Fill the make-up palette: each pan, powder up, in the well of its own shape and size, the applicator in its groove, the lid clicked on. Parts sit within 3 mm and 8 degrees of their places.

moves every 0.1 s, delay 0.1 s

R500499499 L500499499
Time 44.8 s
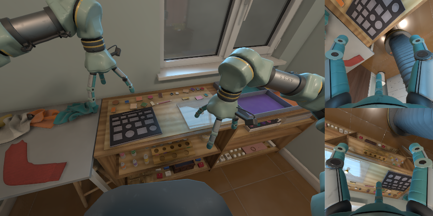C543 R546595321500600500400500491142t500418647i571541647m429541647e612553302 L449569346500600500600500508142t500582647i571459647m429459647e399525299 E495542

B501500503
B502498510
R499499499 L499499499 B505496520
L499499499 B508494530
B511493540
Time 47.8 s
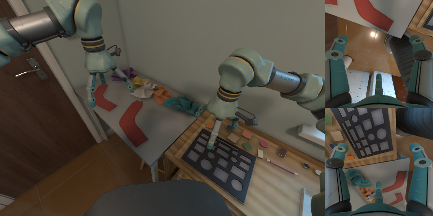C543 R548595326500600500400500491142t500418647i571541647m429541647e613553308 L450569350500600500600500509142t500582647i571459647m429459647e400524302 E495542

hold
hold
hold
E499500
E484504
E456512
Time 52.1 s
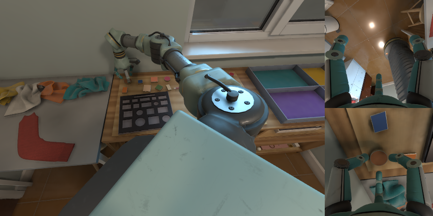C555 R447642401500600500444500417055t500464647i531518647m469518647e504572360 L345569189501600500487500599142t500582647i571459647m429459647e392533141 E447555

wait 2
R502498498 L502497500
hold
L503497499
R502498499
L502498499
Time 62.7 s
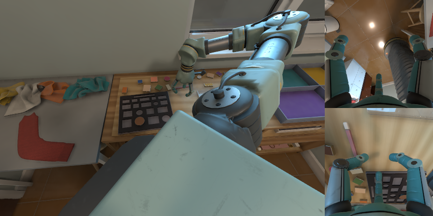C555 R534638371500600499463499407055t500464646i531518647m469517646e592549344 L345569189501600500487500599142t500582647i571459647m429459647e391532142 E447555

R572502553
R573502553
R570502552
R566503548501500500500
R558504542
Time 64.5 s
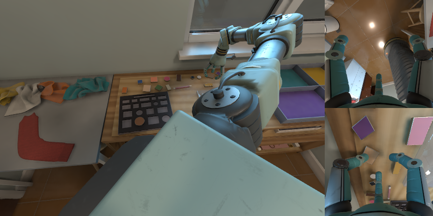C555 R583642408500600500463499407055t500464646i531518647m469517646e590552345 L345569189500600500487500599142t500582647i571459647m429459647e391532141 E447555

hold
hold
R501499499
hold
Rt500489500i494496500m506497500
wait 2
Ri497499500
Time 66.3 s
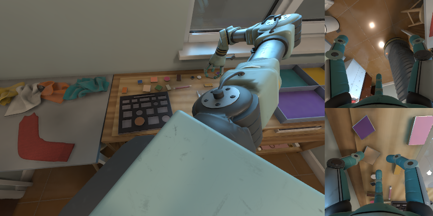C555 R582643409500600500462500407053t500454646i524514647m475514646e589553346 L345569189500600500487500599142t500582647i571459647m429459647e391532141 E447555

R500508506500500499500
R500507504
R500508501
R500508500
hold
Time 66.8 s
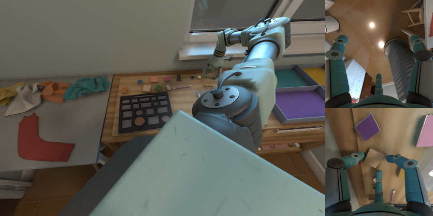C555 R582647411500600500462500407053t500454646i524514647m475514646e587555348 L345569189500600500487500599142t500582647i571459647m429459647e391532141 E447555

hold
hold
hold
Rt500507500i491495500m508495500
Ri490494500m510494500
Ri492495500m509495500
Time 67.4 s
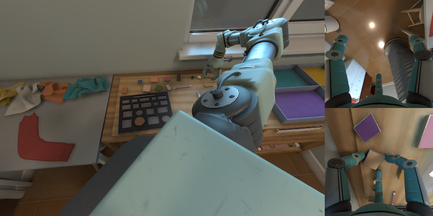C555 R582648411501600500462500407042t500458647i519511647m480511647e586556348 L345569189500600500487500599142t500582647i571459647m429459647e391532141 E447555

hold
Rt500504500i496496499m506496499
Rt500506500i494495498m507495499
Rt500507500i494494498m507494498
Rt500509499i495494498m505493498
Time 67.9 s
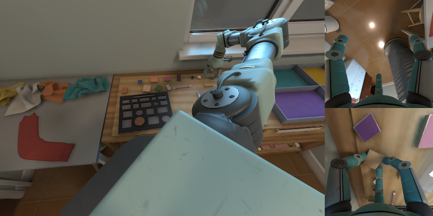C555 R582648411501600500462500407032t500459647i513509647m488509647e586556348 L345569189500600500487500599142t500582647i571459647m429459647e391532141 E447555

Rt500510498i497494497m502493497
Rt500512496i500495497m498494497
hold
hold
hold
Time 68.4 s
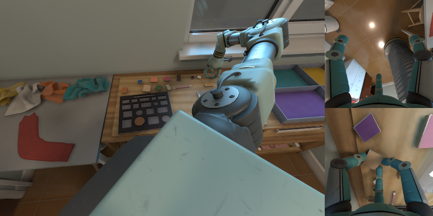C555 R582648411500600500462500407031t500460646i512509645m487509645e586556348 L345569189500600500487500599142t500582647i571459647m429459647e391532141 E447555

hold
R499493495
R496486492
R489478486501499500500
R479472480500497500500e519484484
R463470474500495500500e519486483
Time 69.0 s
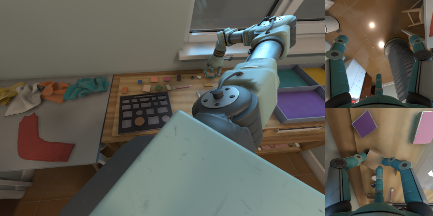C556 R579643407501600500463501407031t500460646i512509645m487509645e590552345 L345569189500600500487500599142t500582647i571459647m429459647e391532141 E447555

R449470469500493501500e515487486
R438474464500493501500e511490489
R432478460500492500500
R428482457500492500500
R427485456500492500500
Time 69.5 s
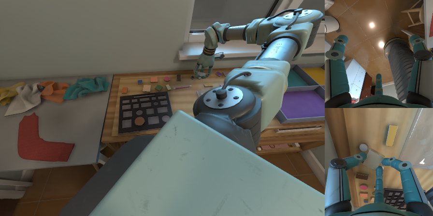C555 R555633394501600501473501404031t500460646i512509645m487509645e595548341 L344569189500600500487500599142t500582647i571459647m429459647e391532141 E447555

R427488455499492501500
R427491454499492501500
R427493453499492500500 L501499499
R427495453500491500500
R427497453500491500500
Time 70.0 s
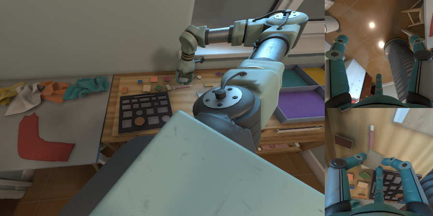C555 R526630376501600501484501401031t500460646i512509645m487509645e588552348 L345569189500600500487500599142t500582647i571459647m429459647e391532141 E447555

R427498453500492501500
R426500453499492501500
R426501453500492501500e436533530
R427504453500492500500e428532528
R427505453500492500500
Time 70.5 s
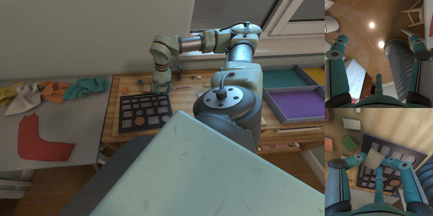C555 R496631358500600501495501400031t500460646i512509645m487509645e566565359 L345569189500600500487500599142t500582647i571459647m429459647e391532141 E447555

R427507454500492500500
R428510454499491501500
R433513457500491501500
R439516460500491501500
R450518468500492501500
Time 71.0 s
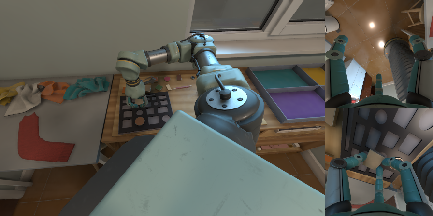C555 R468635340500600500507500400031t500460646i512509645m487509645e534576364 L345569189501600500487500599142t500582647i571459647m429459647e391533141 E447555

R462520475500493500500
R476518484500494500500
R488515491
R496509496500497501500
hold
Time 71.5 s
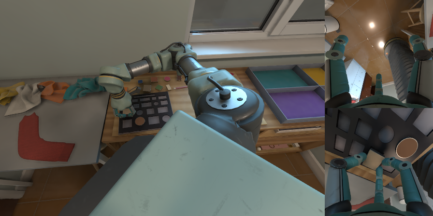C555 R457642333500600500515500401031t500460646i512509645m487509645e522582362 L345569189501600500487500599142t500582647i571459647m429459647e392533141 E447555

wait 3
R501499500
hold
R502499501
hold
hold
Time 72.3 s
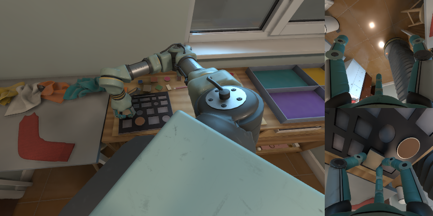C555 R457643333500600500515500401031t500460646i512509645m487509645e522582362 L345569189501600500487500599142t500582647i571459647m429459647e392533141 E447555

hold
R502500500501500499500
R502502501502500499500
R502503501
R502504501
R502504500
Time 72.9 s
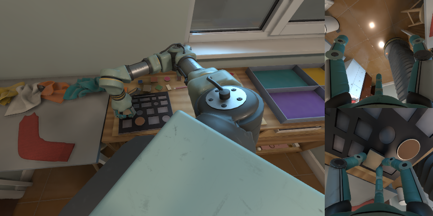C555 R458644334500600502515502401031t500460646i512509645m487509645e521582362 L345569189501600500487500599142t500582647i571459647m429459647e392533141 E447555

R501504500
R501503500
R501503500
hold
hold
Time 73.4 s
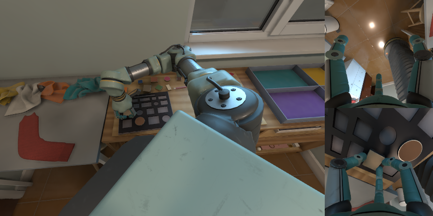C555 R458645334500600502516502401031t500460646i512509645m487509645e521583362 L345569189501600500487500599142t500582647i571459647m429459647e392533141 E447555

R502500500500500500500
Rt500501501i505499504m496499503
Rt500502501i507498504m495499503
Rt500503501i508497504m493499504
Rt500496500i512504500m489504500
Rt500494499i509503499m491504499
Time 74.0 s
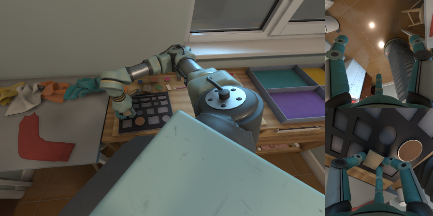C555 R457645334500600502516502401034t500458648i514509647m486509647e521583362 L345569189501600500487500599142t500582647i571459647m429459647e391533141 E447555

Rt500493497i508505498m491505498
Rt500497499i507507498m492506498
Rt500502500i506508498m493507498
Ri505509498m494507499
Ri500501501m499503501
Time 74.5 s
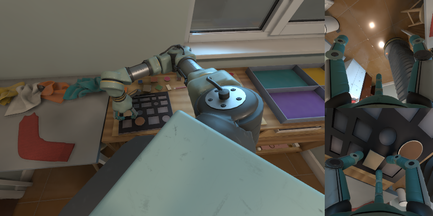C555 R458646334501600502516502401055t500453646i525517644m475516644e522583362 L345569189501600500487500599142t500582647i571459647m429459647e391533141 E447555

Ri497496502m503497502
Ri496493503m506494503
Ri495493502m506492502
Ri494492502m506491502
Ri493492501m506491501
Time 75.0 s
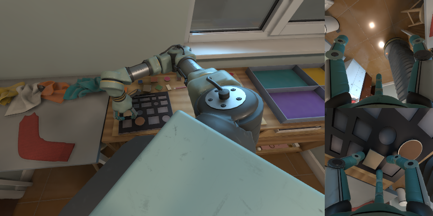C555 R458645334500600502516502401048t500455646i522513646m478513646e521583362 L345569189501600500487500599142t500582647i571459647m429459647e391533141 E447555

Ri494493500m505493501
Rm503498500
Ri498497497m499504499
R500498502i502501497m495510498
R500493503500501501500i506505498m496512498
